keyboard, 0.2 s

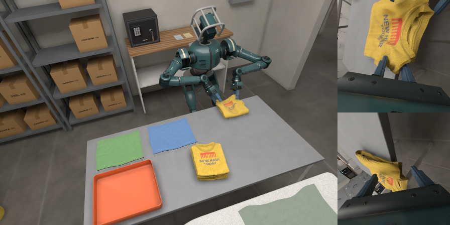R 296 991 1174, 52 69 -51, -22 68 70, 92. L 439 991 1192, -14 69 -71, -22 68 70, 35. Base. Camera 1818, -6 68 73, 100 9 0

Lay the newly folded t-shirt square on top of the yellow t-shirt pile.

L> x6
